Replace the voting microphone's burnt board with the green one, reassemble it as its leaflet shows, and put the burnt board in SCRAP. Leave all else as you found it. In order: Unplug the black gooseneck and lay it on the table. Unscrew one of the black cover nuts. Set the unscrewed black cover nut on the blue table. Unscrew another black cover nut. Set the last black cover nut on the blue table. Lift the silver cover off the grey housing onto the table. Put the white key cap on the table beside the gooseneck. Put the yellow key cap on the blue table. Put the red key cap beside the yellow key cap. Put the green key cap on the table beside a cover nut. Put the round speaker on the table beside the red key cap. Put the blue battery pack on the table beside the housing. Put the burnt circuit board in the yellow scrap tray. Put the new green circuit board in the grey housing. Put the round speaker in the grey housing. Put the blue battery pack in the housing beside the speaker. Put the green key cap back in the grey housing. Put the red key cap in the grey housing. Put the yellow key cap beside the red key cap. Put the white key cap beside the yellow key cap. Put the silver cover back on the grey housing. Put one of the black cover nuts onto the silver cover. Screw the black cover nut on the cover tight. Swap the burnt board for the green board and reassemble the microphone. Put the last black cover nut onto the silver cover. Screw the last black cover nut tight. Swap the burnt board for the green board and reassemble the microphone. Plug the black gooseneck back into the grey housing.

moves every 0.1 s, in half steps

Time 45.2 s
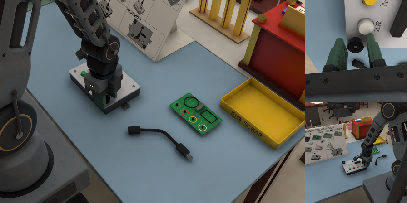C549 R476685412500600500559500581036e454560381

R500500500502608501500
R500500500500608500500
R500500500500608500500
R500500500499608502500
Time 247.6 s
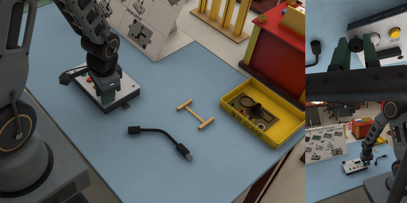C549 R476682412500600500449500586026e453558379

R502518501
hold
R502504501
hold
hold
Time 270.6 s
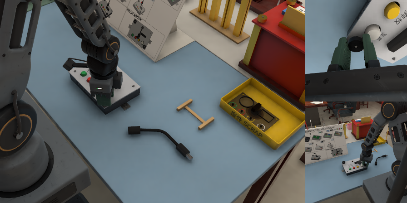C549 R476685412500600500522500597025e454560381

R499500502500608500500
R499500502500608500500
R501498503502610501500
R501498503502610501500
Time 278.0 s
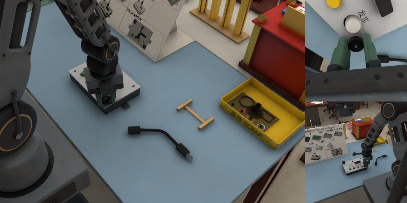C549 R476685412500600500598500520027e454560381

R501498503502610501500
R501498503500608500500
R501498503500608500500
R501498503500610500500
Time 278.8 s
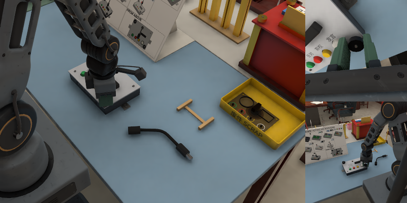C549 R475685412500600500511500401027e454560381

R504498501500608500500
R504498501500608500500
R504498501501608498500
R502498501501602498500
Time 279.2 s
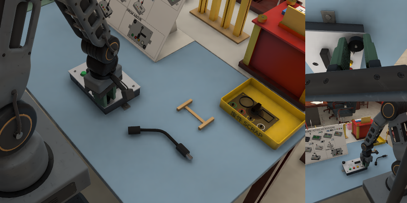C549 R475685412500600500435500424027e454560381

R502498501500562500500
R502498501500520500500
hold
hold
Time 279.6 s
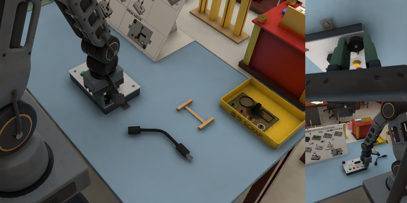C549 R476685412500600500422500438027e454560381

R502498501500546500500
R502498501500584500500
R502498501500562500500
hold
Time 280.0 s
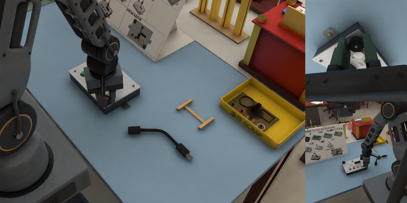C549 R476685412500600500403500474027e454560381

hold
hold
R502498501500500500515
R502498501500500500509
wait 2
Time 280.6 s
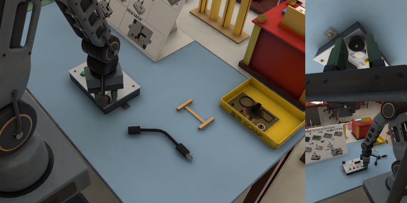C549 R476685412500600500403500475039e454560381

hold
hold
R501500498500474500500
R501500498500430500500
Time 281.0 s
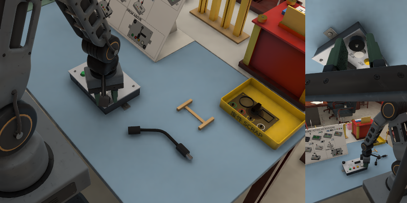C549 R476685412500600500406500467036e454560381

R500500500500402500500
R500500500500392500500
R500500500500392500500
R500500500500392500500
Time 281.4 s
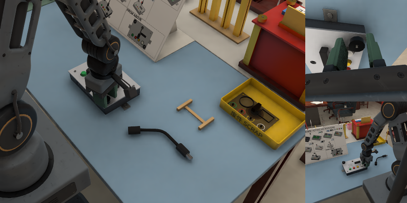C549 R476685412500600500457500410036e454560381

R500500500500390500500
R500500500500390500500
R500500500500392500500
R500500500500392500500
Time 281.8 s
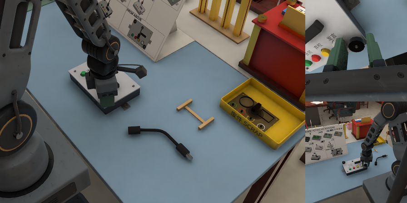C549 R476685412500600500537500407036e454560381

R500500500500390500500
R500500500500392500500
R500500500500418500500
R500500500500460500500
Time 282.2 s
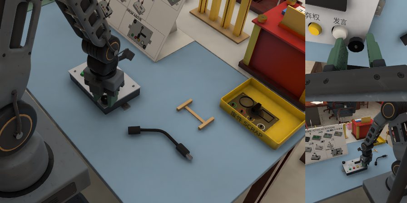C549 R476685412500600500591500458036e454560381

hold
hold
R500498500500500500464
hold
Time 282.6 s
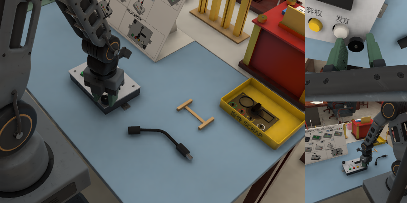C549 R476685412500600500593500463036e454560381

hold
hold
hold
hold
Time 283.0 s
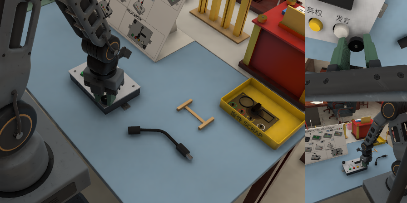C549 R476685412500600500593500463027e454559381

R501500498500524500500
R501500498500568500500
R501500498500598500500
R500500500500606500500
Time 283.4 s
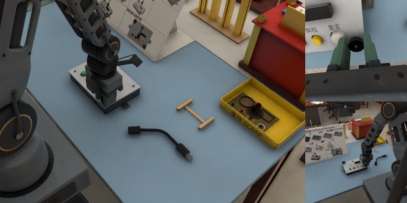C549 R476685412500600500560500420027e454559381

R500500500500584500500
R500500500500540500500
hold
hold
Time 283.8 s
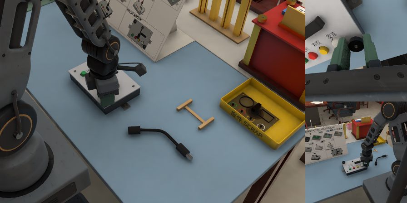C549 R476685412500600500536500407027e454559380

R500500500500546500500
R500500500500592500500
R500500500500606500500
R499500502500598500500
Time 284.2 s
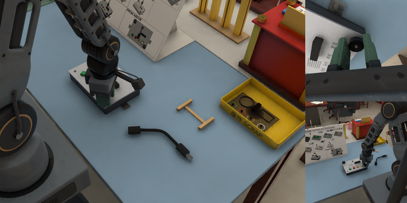C549 R476685412500600500482500402027e454559380

R499500502500562500500
hold
hold
hold
